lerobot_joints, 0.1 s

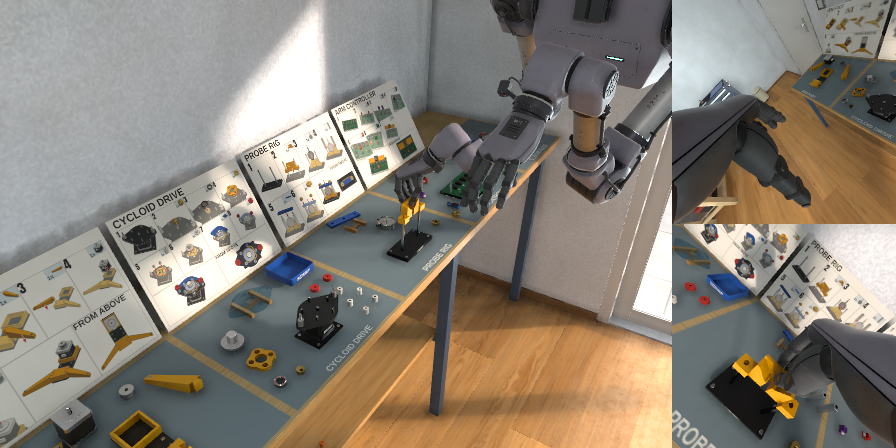R joints -34 -1 116 -36 -65 73, 246 -353 148, 3 1 -100, 47 -88 1, 0, tips 15 38 124, 21 55 125, 5 52 126, -11 49 122, -28 49 110. L joints 26 -15 124 164 111 171, 510 96 453, 0 0 -100, -100 0 0, 96, tips 15 12 123, 26 -105 124, 5 -106 125, -16 -106 122, -40 -102 103. Torso joints 801. Base. Camera 1237 589 911, -52 -67 -52, -78 63 -3
{"right_j1.pos": -34.0, "right_j2.pos": -1.2, "right_j3.pos": 115.6, "right_j4.pos": -36.4, "right_j5.pos": -65.0, "right_j6.pos": 72.7, "right_grip.pos": 0, "right_thumb_x.pos": 14.8, "right_thumb_y.pos": 38.2, "right_thumb_z.pos": 124.3, "right_index_x.pos": 21.1, "right_index_y.pos": 55.1, "right_index_z.pos": 125.4, "right_middle_x.pos": 5.0, "right_middle_y.pos": 51.9, "right_middle_z.pos": 125.7, "right_ring_x.pos": -10.9, "right_ring_y.pos": 49.0, "right_ring_z.pos": 121.8, "right_little_x.pos": -28.4, "right_little_y.pos": 48.7, "right_little_z.pos": 109.5, "left_j1.pos": 25.6, "left_j2.pos": -15.0, "left_j3.pos": 123.7, "left_j4.pos": 163.8, "left_j5.pos": 111.1, "left_j6.pos": 171.0, "left_grip.pos": 100, "left_thumb_x.pos": 15.0, "left_thumb_y.pos": 12.0, "left_thumb_z.pos": 123.1, "left_index_x.pos": 25.9, "left_index_y.pos": -105.4, "left_index_z.pos": 124.4, "left_middle_x.pos": 5.0, "left_middle_y.pos": -106.2, "left_middle_z.pos": 125.3, "left_ring_x.pos": -16.1, "left_ring_y.pos": -106.3, "left_ring_z.pos": 121.7, "left_little_x.pos": -39.7, "left_little_y.pos": -102.0, "left_little_z.pos": 103.2, "t1.pos": 801.2, "forward.pos": 0.0, "left.pos": 0.0, "turn_left.pos": 0.0}

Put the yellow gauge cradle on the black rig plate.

{"right_j1.pos": -34.0, "right_j2.pos": -1.1, "right_j3.pos": 115.2, "right_j4.pos": -36.4, "right_j5.pos": -64.7, "right_j6.pos": 73.0, "right_grip.pos": 0, "right_thumb_x.pos": 15.7, "right_thumb_y.pos": 51.5, "right_thumb_z.pos": 119.9, "right_index_x.pos": 20.6, "right_index_y.pos": 48.0, "right_index_z.pos": 122.3, "right_middle_x.pos": 5.0, "right_middle_y.pos": 48.0, "right_middle_z.pos": 123.7, "right_ring_x.pos": -10.9, "right_ring_y.pos": 47.5, "right_ring_z.pos": 121.2, "right_little_x.pos": -28.3, "right_little_y.pos": 49.5, "right_little_z.pos": 109.5, "left_j1.pos": 25.6, "left_j2.pos": -15.0, "left_j3.pos": 123.6, "left_j4.pos": 163.8, "left_j5.pos": 111.1, "left_j6.pos": 171.0, "left_grip.pos": 100, "left_thumb_x.pos": 15.0, "left_thumb_y.pos": 11.9, "left_thumb_z.pos": 123.1, "left_index_x.pos": 25.9, "left_index_y.pos": -105.4, "left_index_z.pos": 124.4, "left_middle_x.pos": 5.0, "left_middle_y.pos": -106.2, "left_middle_z.pos": 125.3, "left_ring_x.pos": -16.1, "left_ring_y.pos": -106.3, "left_ring_z.pos": 121.7, "left_little_x.pos": -39.7, "left_little_y.pos": -102.0, "left_little_z.pos": 103.2, "t1.pos": 801.2, "forward.pos": -0.2, "left.pos": -0.2, "turn_left.pos": 0.0}
